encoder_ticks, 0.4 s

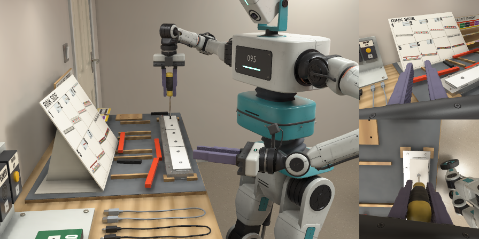R joints 91 102 -72 131 -77 105 150, 263 -413 150, 0 0 -100, -88 48 0, 29. L joints -2 82 -33 119 -135 -27 17, 465 213 130, 69 -72 0, -72 -69 0, 24. Torso joints 398. Base. Camera 972 1128 531, -42 -86 -28, -90 44 -1
3088,3203,1230,3543,1174,3238,3755,29,2025,2985,1667,3407,513,1742,2238,24,398,0,0,2048

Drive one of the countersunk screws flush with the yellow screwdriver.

3089,3201,1238,3541,1179,3246,3679,19,2024,2986,1668,3407,515,1741,2237,24,398,0,0,2048
